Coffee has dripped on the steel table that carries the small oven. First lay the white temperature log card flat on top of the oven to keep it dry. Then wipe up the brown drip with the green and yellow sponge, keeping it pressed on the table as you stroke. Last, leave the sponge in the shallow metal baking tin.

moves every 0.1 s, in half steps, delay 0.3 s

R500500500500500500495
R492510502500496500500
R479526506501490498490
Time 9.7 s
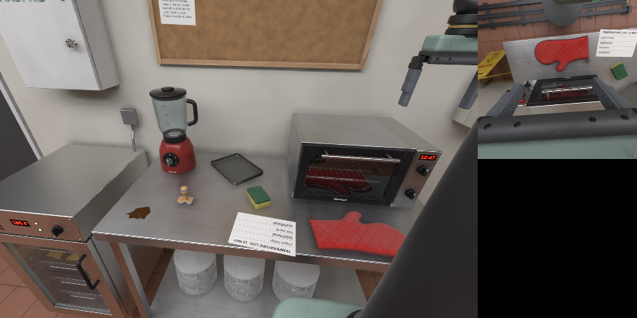C530 R605532364500600500401500513110e582499280

R461544510501480498500
R445562513501474498489
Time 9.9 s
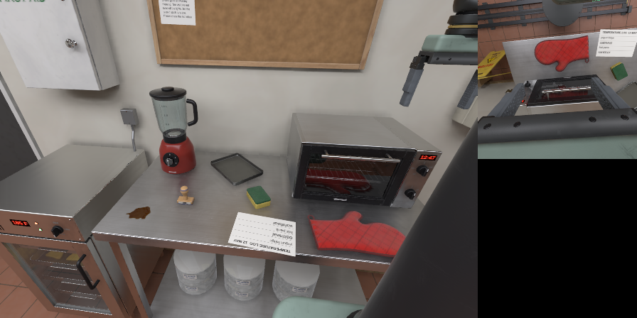C530 R605532364500600500401500513105e582499280

R436572517503470497500
R434576518503468495490
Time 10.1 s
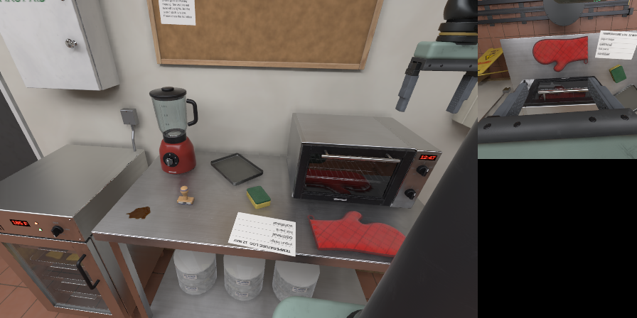C530 R602536365501600501400501507095e582499279

R434576518503466495500
R432576518503466497489
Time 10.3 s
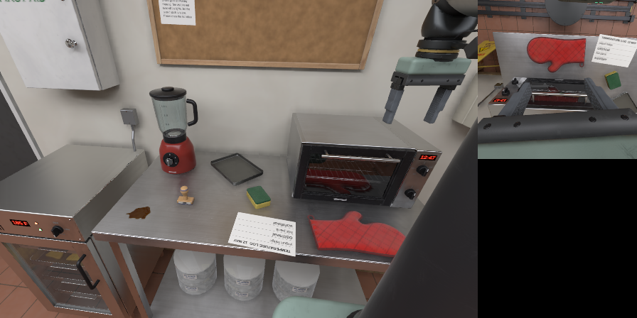C530 R595544367502600501400502496084e583499278

R434576516503468497500
R434578518501468498489
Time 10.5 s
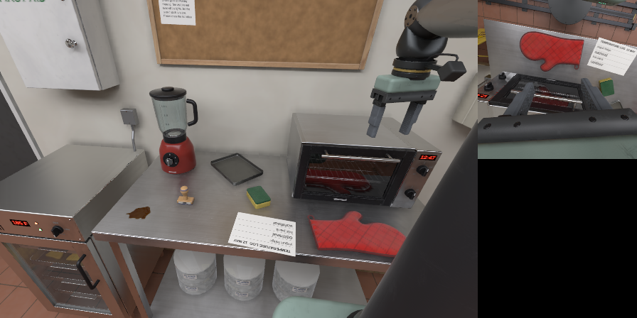C530 R588552369504600502401504484074e583499277

R432576518501466498500
R432576518503466497489
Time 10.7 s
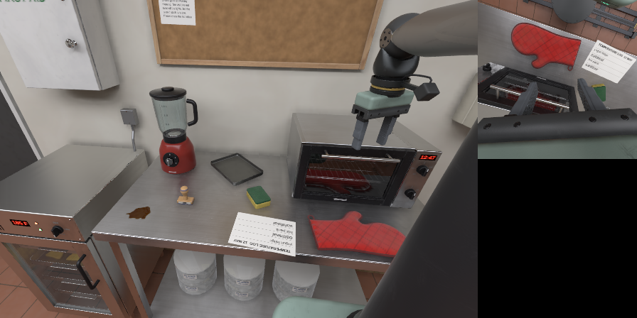C530 R580561371505600504405506471063e583499277

R434576518503468497500
R434576518503468497490
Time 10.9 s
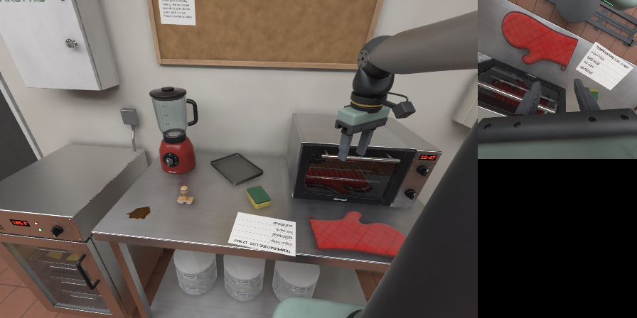C530 R573570373506600505409507459052e582499280

R432576518503468497500
R432576518503468497489
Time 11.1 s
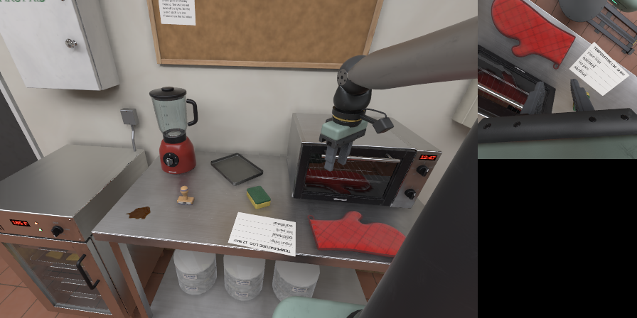C530 R565578375506600507415509448041e581498284

R432576518503466497500
R432578518503466497490
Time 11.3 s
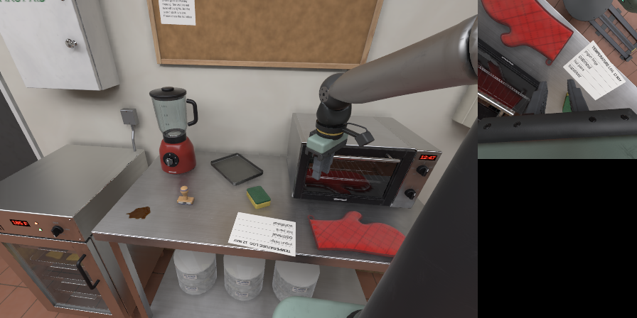C530 R558587377507599509423511438031e579498288

R434578518503468497500
R436580517503470495490
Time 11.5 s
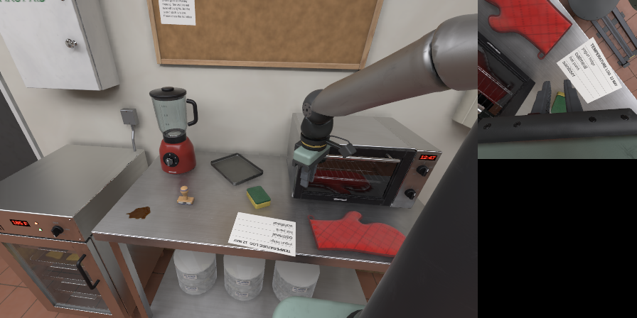C530 R550595379507599510431512428020e575498294

R444584515503472497500
R452588515502476499500
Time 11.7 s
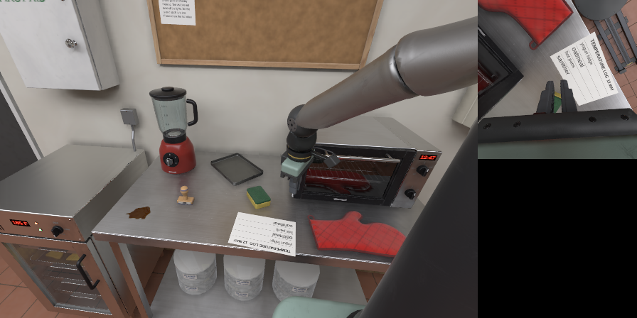C530 R543604381507599512441514420010e571498301

R464592512502482499500
R473596507502488499500e442530561
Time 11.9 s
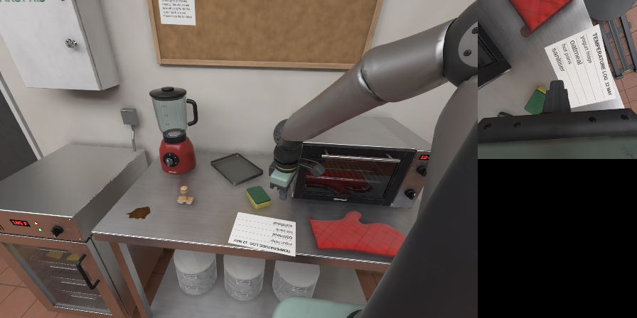C530 R536613382508599514451516414000e565500308

R485584504502492499500
R494562502
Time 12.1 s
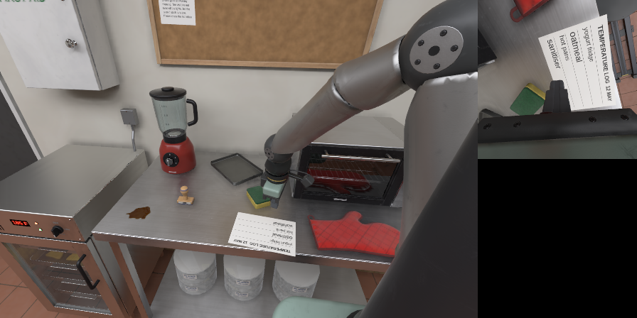C530 R531624384507599515459516410000e559502316

R500536500
R500514500
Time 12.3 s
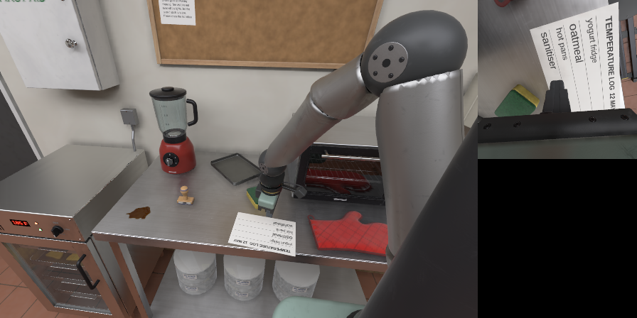C530 R528634384507599516463517409000e553505323

hold
hold
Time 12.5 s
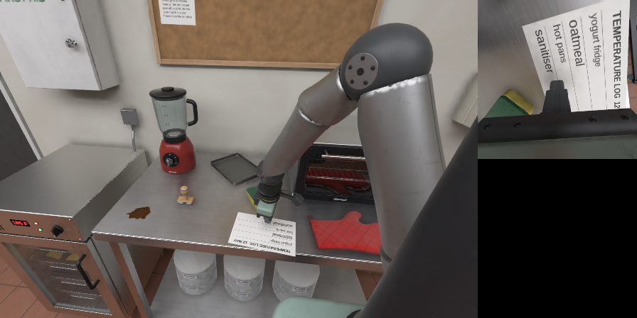C530 R528640384507598516464517409000e549508328

hold
R500504500
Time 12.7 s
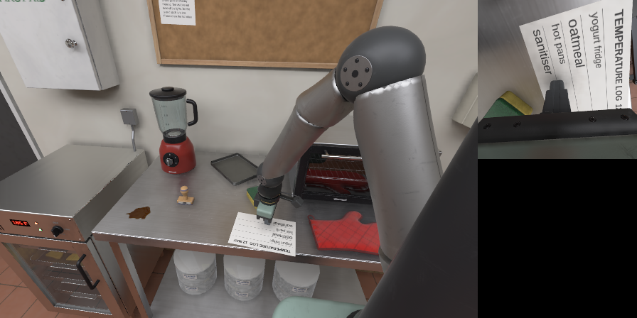C530 R528641385506598516463517409000e548509329

R500510500
R500512500
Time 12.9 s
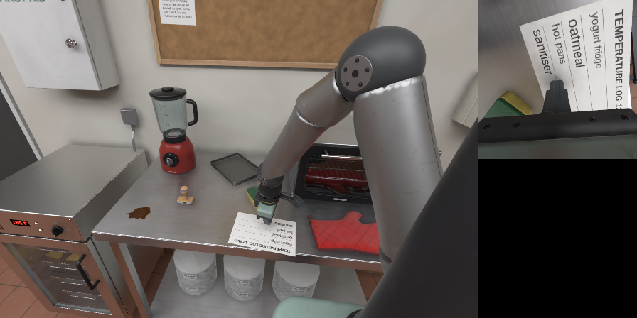C530 R528641385506598516463518409000e548509329

R500510500
R500510500
